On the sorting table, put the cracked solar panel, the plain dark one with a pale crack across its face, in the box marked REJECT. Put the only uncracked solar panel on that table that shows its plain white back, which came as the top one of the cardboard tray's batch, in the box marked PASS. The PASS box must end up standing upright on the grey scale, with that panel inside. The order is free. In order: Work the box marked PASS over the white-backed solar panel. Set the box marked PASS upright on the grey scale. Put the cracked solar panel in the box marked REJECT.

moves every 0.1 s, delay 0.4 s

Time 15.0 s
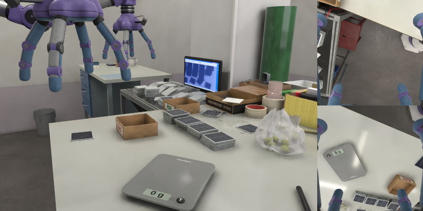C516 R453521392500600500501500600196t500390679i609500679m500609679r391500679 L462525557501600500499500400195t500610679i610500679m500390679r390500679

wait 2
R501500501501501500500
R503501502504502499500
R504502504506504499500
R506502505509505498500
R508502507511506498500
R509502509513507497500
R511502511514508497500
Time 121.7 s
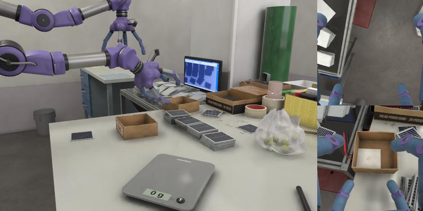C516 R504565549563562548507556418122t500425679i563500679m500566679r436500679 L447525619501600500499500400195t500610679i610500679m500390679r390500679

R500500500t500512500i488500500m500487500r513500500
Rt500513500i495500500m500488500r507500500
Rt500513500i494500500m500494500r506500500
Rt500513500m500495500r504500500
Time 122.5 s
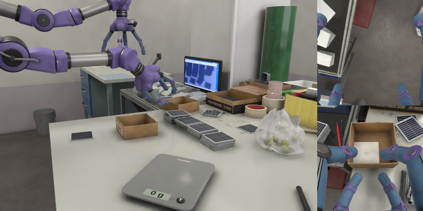C516 R504569548561567542501553415062t500456679i538500679m500537679r462500679 L447525619501600500499500400195t500610679i610500679m500390679r390500679

R505515503t500498502i510500504m500510504r490500504
R505517503
R505515503
R504514503m500504501
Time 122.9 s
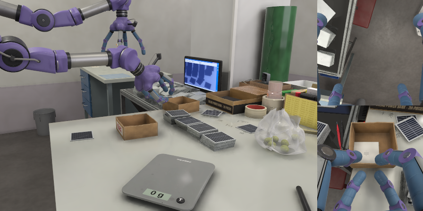C516 R504569548561567542501553415039t500467677i525500675m500525675r475500675 L447525619501600500499500400195t500610679i610500679m500390679r390500679

R504512503
R504511502
R504510501
R502506500
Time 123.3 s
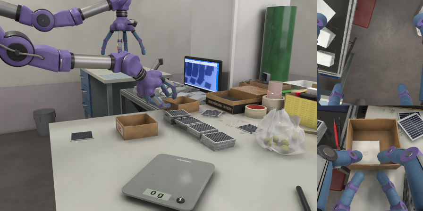C516 R506576550561567542501553415049t500465678i534500679m500533679r467500679 L447525619501600501499501400195t500610679i610500679m500390679r390500679

hold
hold
hold
Rt500501500i499500500m500498500r501500500
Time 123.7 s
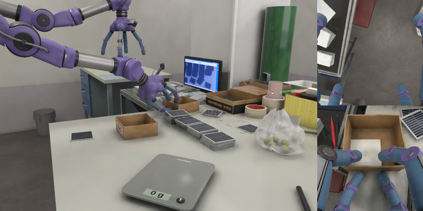C516 R507581551561567542502553415050t500465679i535500679m500535679r466500679 L447525619501600501499501400195t500610679i610500679m500390679r390500679

Rt500505500i495500500m500495500r505500500
Rm500495500
Rt500505500i495500500m500494500r506500500
Rt500505500i495500500m500494500r506500500
Rt500505500i495500500m500494500r506500500
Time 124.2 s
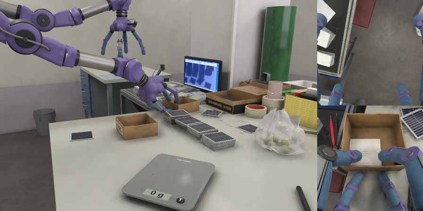C516 R507581551561567542501553415049t500466679i534500679m500534679r466500679 L447525619501600500499500400195t500610679i610500679m500390679r390500679

Rt500505500i495500500m500494500r506500500
Rt500499500i495500500m500494500r507499500
Ri494500500m500499499r507499499
R500499500i494500500m500500499r508499499
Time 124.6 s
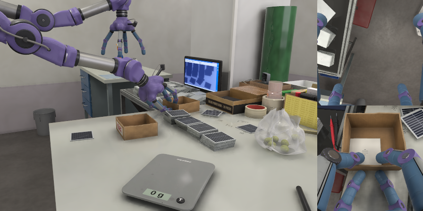C516 R507581551561567542501553415035t500472679i528500679m500527679r473501679 L447525619501600500499500400195t500610679i610500679m500390679r390500679

R500497500t500506498i496500497m500494497r505500497
R500496500t500511496i490500493m500486494r511499493
R500495500t500514493i485500490m501481490r515499490
R500495500t500509496m501486493
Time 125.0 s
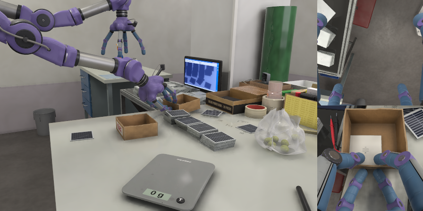C516 R507581551561567542501553415031t500472679i523500680m500522679r479501680 L447525619501600500499500400195t500610679i610500679m500390679r390500679

R500495500i492501496
R500495500i494502497r508501495
R500495500t500502499i494503498r509501495
R500497500i494503497r508501496
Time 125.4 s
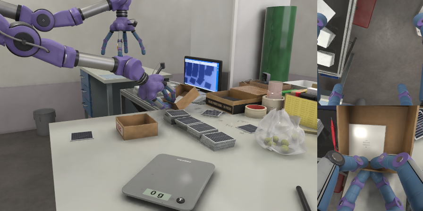C516 R507579551561567542501552415009t500483675i513499674m500512674r489499674 L447525619501600500499500400195t500610679i610500679m500390679r390500679

R500498500
hold
Ri494503497r508500495
Rr509500495
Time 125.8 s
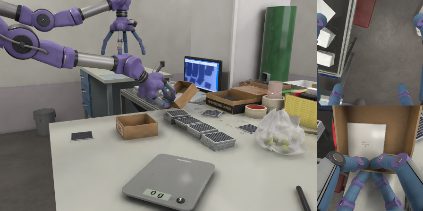C516 R507577551561567542501553415009t500483675i513499674m499512674r489500674 L447525619501600500499500400195t500610679i610500679m500390679r390500679

R500497499t500504498i493503496m501490494r511500493
R500488496499499501500t500505497i491504495m501488492r513500491
R499478492498499502500
R499472490498499503500r513500491
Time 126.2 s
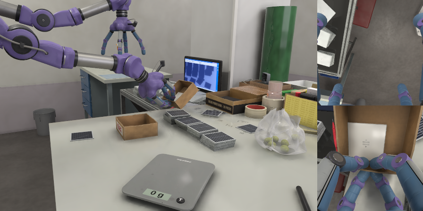C516 R507577551561567542501553415009t500483675i513499675m499512674r489500674 L447525619501600500499500400195t500610679i610500679m500390679r390500679

R498474488498499503500m500488492r514500491
R499476480498498504500t500504498i492504496
R498481470497498504500r514500490
R498486462497498504500
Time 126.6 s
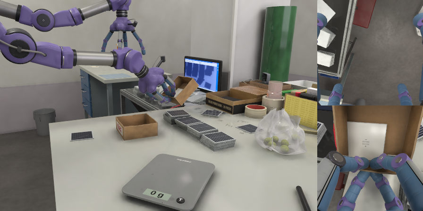C516 R507571548560569542501551414008t500484675i513499674m500511674r489500674 L447525619501600500499500400195t500610679i610500679m500390679r390500679

R497492457497498505500i493504496r515500490
R497492453497497505500i491504494r511500493
R497492452497497505500
R497492453496498505500i491504495
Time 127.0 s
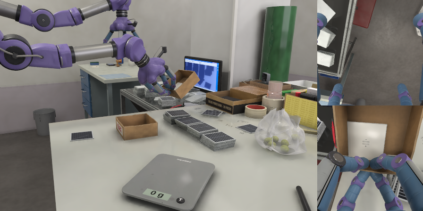C516 R506561539555573540501548412008t500484675i513499675m500511674r490500674 L447525619501600500499500400195t500610679i610500679m500390679r390500679

R498493454496498505500i492504496m501488493r513500492
R497493453497497506500i492504495r511500493
R497495450497497506500i491504495
R497499447496496506500
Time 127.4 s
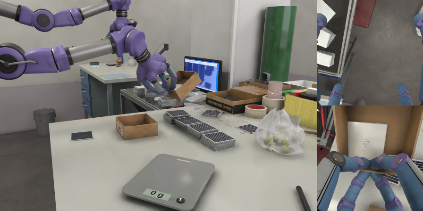C516 R505558519549578539501544410008t500484675i513499674m499511674r489500674 L447525619501600500499500400195t500610679i610500679m500390679r390500679

R496503445496496506500i492505496r513500492
R496504444497496506500i491505495r511500493
R495504445497495506500
R496503447497495507500
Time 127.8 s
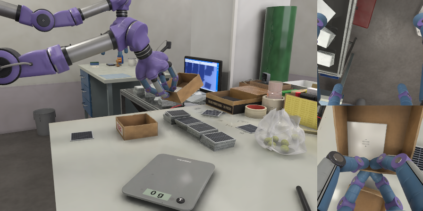C516 R504556498542583536502539408008t500484675i513499674m499511674r489499674 L447525619501600500499500400195t500610679i610500679m500390679r390500679

R496503448497496507500
R497504447496496506500i492505495r513499491
R497506446496495506500
R497505445497495506500
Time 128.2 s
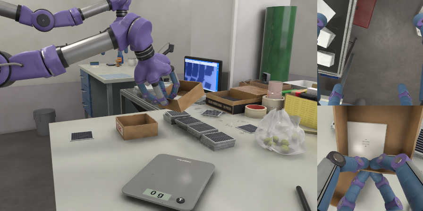C516 R502558475533588534505534406008t500484675i513499675m499511674r489500674 L447525619501600500499500400195t500610679i610500679m500390679r390500679

R496503445497496506500i493506496r514500491
R495503445496496506500
R495503446496496506500
R495503446497496506500t501503498r514500490
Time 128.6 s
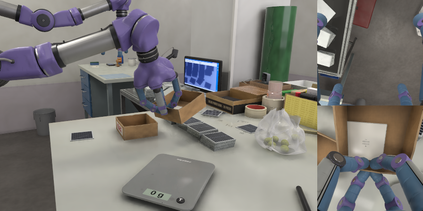C516 R501560453523592531509529405008t500484675i513499675m499511674r489499674 L447525619501600500499500400195t500610679i610500679m500390679r390500679

R495503446497496506500t501503498r515500490
R495503446496495506500
R496503449496496506500t501504498i490505494r511501493
R496503455497497505500i492505495r513499491
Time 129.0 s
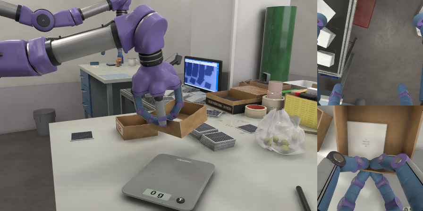C516 R499561429513595527512525404008t500484675i513500675m499511674r490500674 L447525619501600500499500400195t500610679i610500679m500390679r390500679

R496504461497497504500t501504498i490505494r511500493
R497504463497497503500t501503498i492505495r513499491
R498504468498498502500r514499491
R499502480t501503498
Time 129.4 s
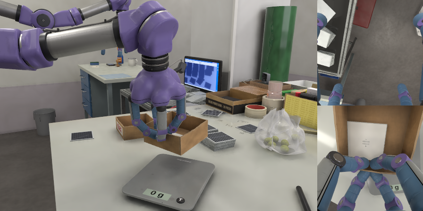C516 R498563407503597523516522404008t500484675i513499675m499511674r490500674 L447525619501600500499500400195t500610679i610500679m500390679r390500679

Rt501503499i493505496m500485490r514500491
R501499500499500500500t501503499m501488493r514500490
Rt501503499r515500490
Rt501504498i490505494r511501494
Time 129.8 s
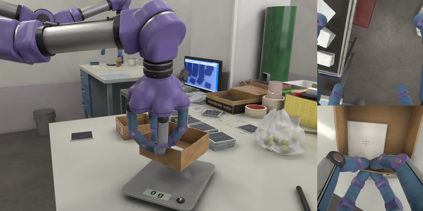C516 R497564392498598520519520404008t500484675i513499675m499511674r490499674 L447525619501600500499500400195t500610679i610500679m500390679r390500679

Rt501504497r511501493
R500505500t501504497
R500513500t501503498i492505495r514499491
R500519500
